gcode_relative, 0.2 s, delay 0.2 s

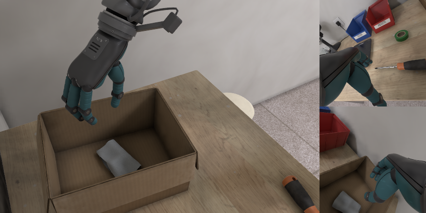R 618 -539 208, -3 -1 -100, 100 -7 -3, 40, tips 15 19 124, 21 74 125, 4 75 125, -12 75 122. L 385 -54 99, 0 0 -100, -100 0 0, 96, tips 15 12 123, 21 -106 124, 4 -106 125, -13 -107 122. Base. Camera 844 -250 554, -59 -43 -68, -62 78 5

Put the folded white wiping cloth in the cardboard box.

M2
